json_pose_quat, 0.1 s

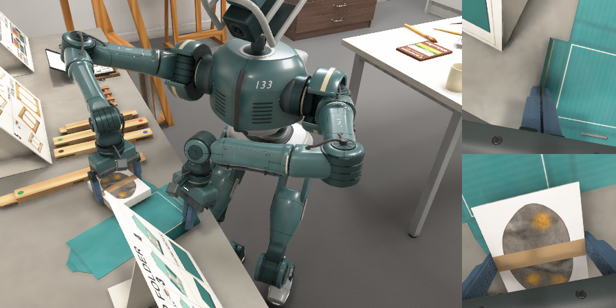R 424 -219 29, 0 0 -100, 94 -34 0, 107. L 453 12 26, 24 -9 -97, -33 -94 0, 1. Base. Camera 1035 414 761, -72 -35 -60, -44 90 0
{"right": {"position": [0.424, -0.219, 0.029], "rotation": [0.001, 0.818, 0.575, 0.000], "gripper": 0.107}, "left": {"position": [0.453, 0.012, 0.026], "rotation": [0.022, 0.978, -0.165, 0.126], "gripper": 0.001}, "base": [0.000, 0.000, 0.000]}

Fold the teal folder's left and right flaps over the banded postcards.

{"right": {"position": [0.424, -0.219, 0.030], "gripper": 0.094}, "left": {"position": [0.444, -0.013, 0.027], "rotation": [0.023, 0.977, -0.167, 0.126], "gripper": 0.000}}
